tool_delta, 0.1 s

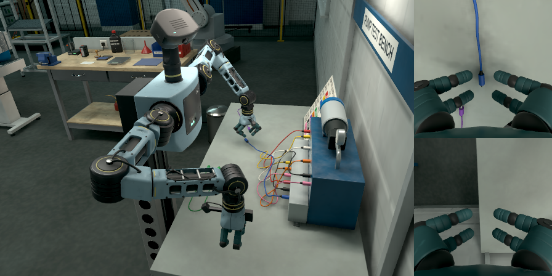R 34 732 662, 0 100 0, 27 0 96, 29, tips 19 -22 109, 19 23 109, -19 23 109, -19 -23 109. L 163 868 1502, 0 100 -1, -97 0 -26, 29, tips 19 23 109, 19 -23 109, -19 -22 109, -19 22 109. Base. Camera 917, -3 50 87, 100 6 0

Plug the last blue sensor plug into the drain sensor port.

R500500500500500500501t500500499i500500500m500500500r500500500 L499497527500501495493t500496497i500506497m500506497r500494497 B500500500
